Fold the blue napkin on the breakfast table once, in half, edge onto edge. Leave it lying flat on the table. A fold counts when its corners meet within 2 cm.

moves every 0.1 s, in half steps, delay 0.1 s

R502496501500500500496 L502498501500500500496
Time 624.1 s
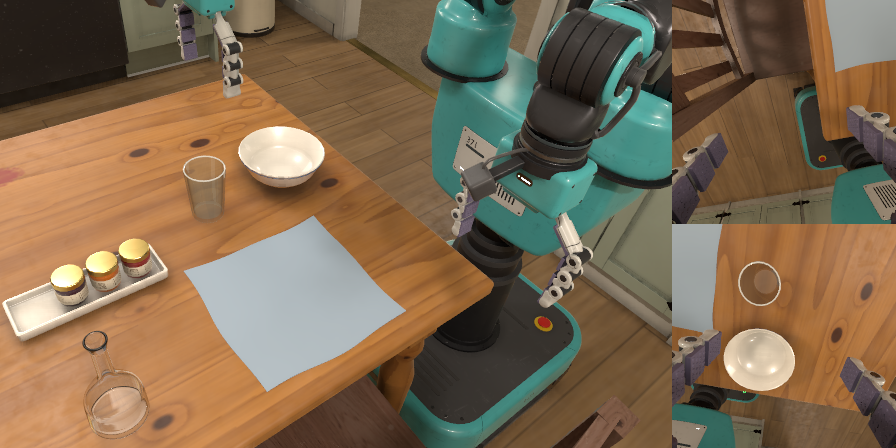C542 R458607446500600500438500579116e541501495 L554613364500600500438500579116e614496429

R510500487500490500500 L484500506500510500500
R526504463500474500491 L456502510500526500491
R539510441500458500500 L427508515500544500500
R549516423500446500495 L406512518500556500495
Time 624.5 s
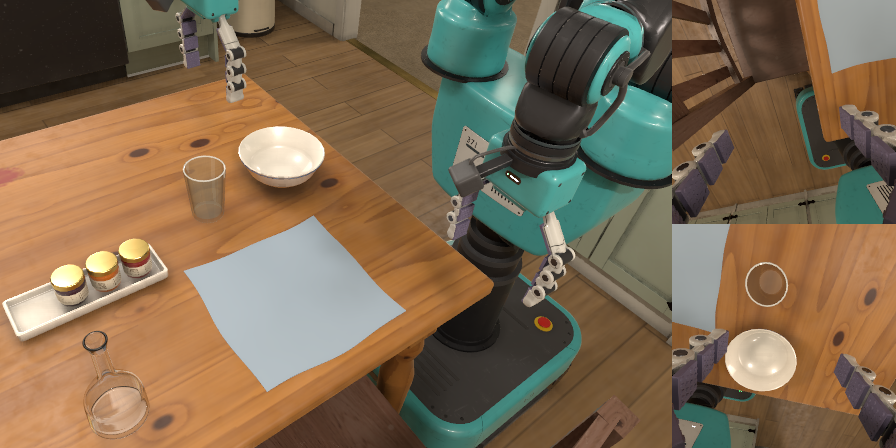C542 R461608442500600500430500571107e541501493 L549614365500600500447500585107e611497427

R552524416500436500500 L396518520500566500500
R556530413500430500494 L392524523499572502494
R555538415498424499500 L395530522499578502500
R554544417498420499494 L398536521501582503494
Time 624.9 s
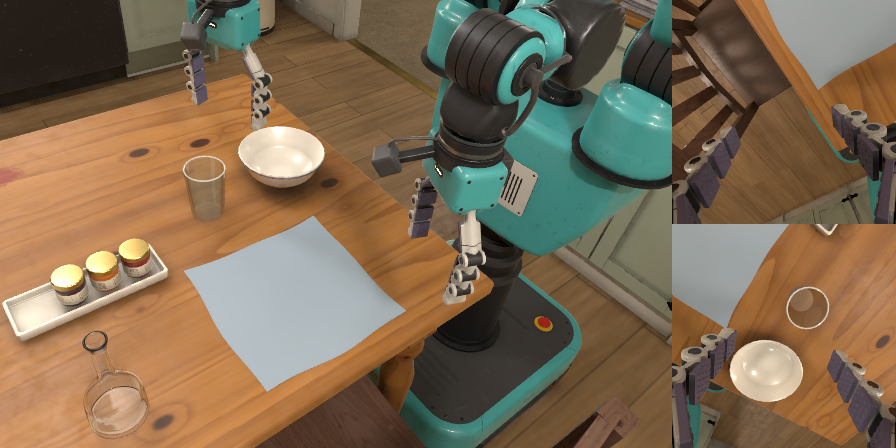C542 R469613428500600501409500541095e541503488 L532618368501600500483501599095e601500422

R550550422498418499500 L405542520502584501500
R546558429500418500495 L412548519502584501495
R539564439500420500500 L424554517499584502500
R535568448498420499496 L433556515499582502496
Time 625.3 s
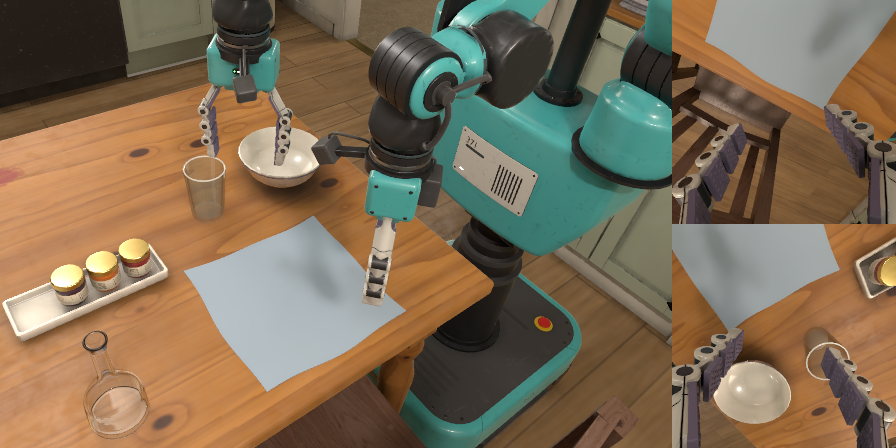C542 R477624415500600501400500492080e539506480 L516627371500600500534500594080e589506418

R529572456498424499500 L446558512499580502500
R525572465498428499496 L456558508500576500496
R519570473500434500500 L468558507500570500500
R515566483500440500500 L477554507502562501500
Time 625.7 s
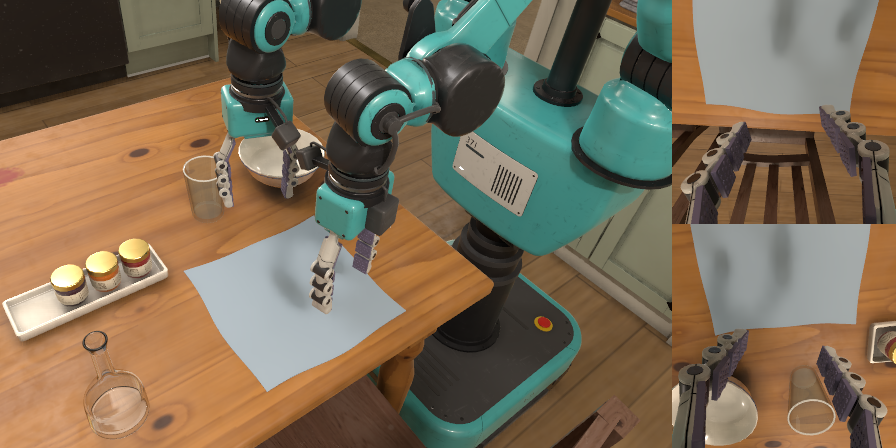C542 R480634410500600500409500458074e535512472 L509635372501600500566500575074e580512415

R510550489500454500500 L487542505501546503500
R507530494 L492524503499528502500
hold
L499500502500504500500
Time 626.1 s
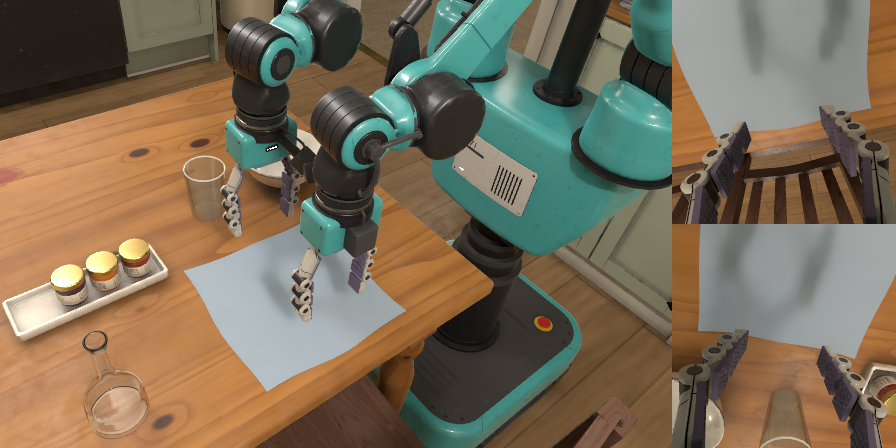C542 R481641408500600500420500441074e533515469 L507641372500600500580500560074e576515413

L502498501
hold
hold
hold
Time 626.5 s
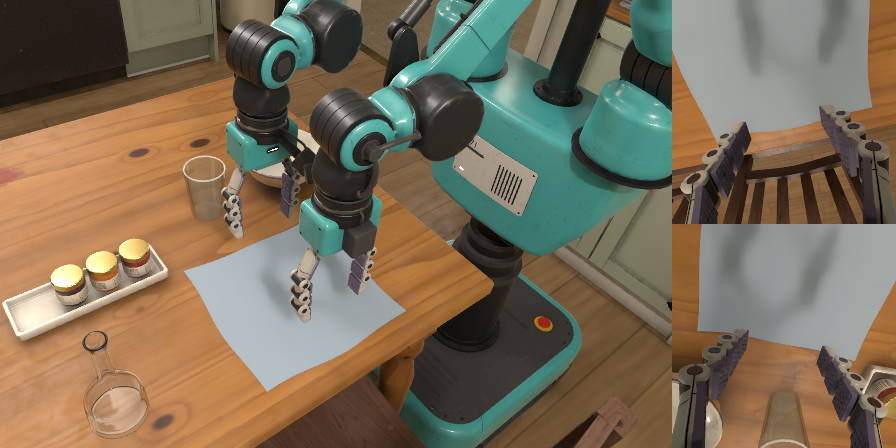C542 R482641408500600500420500440074e533515468 L507641372500600500580500560074e576515413

hold
R501494503 L503494503
hold
R501494503
L502494501
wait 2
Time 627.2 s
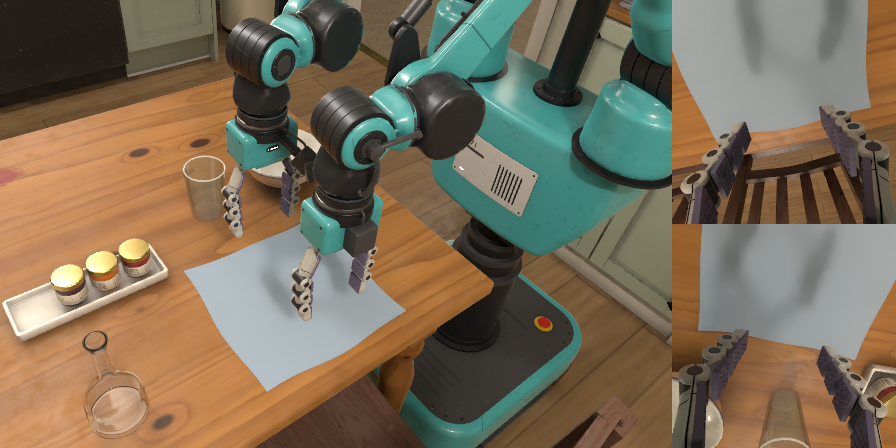C542 R481641408500600500420500440074e533515469 L507640372500600500580500560074e576515413

hold
R502534501 L500536500
R503568499 L500570500
R501582498 L498584499
R501572498 L501572498
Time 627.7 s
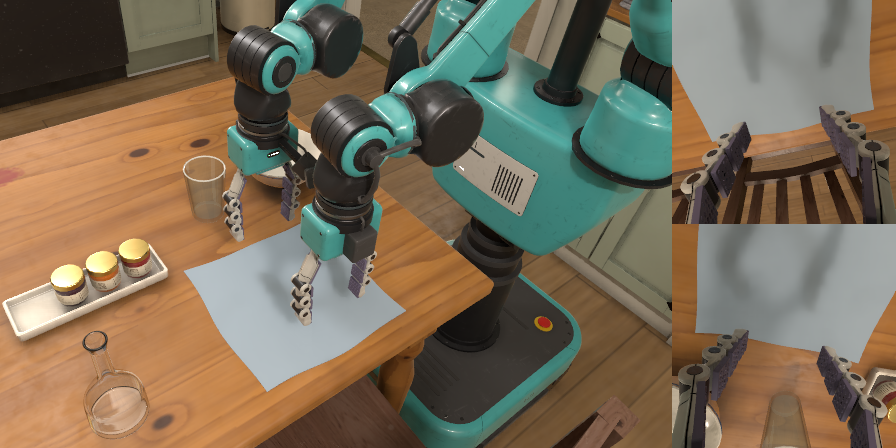C542 R482647408500600500420500440074e530519465 L507647372500600500580500560074e572519411

R502550501 L502552501
R503534503 L504534502
R501520503 L502520501
hold
